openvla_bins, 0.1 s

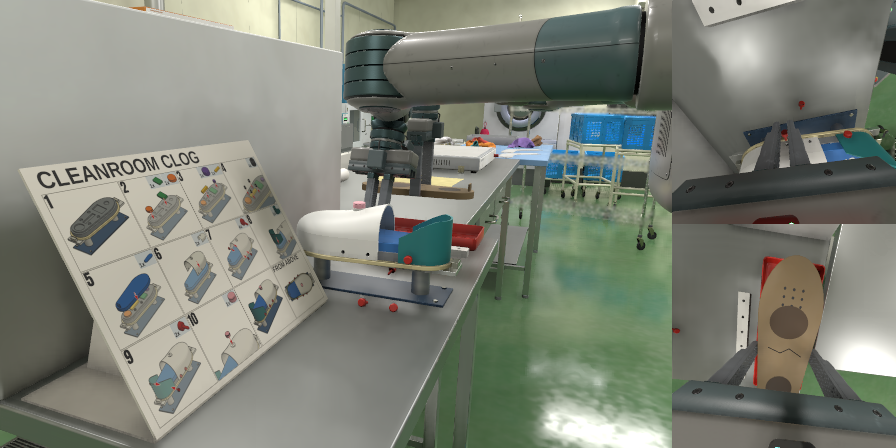R 206 -88 1304, -2 97 23, 40 -21 89, 93. L 72 18 1058, -16 99 -5, 89 12 -44, 13. Base. Camera 339, 1 -97 -23

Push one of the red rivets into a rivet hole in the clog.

128 128 128 128 128 128 165 127 128 126 129 127 127 1 128 128 128
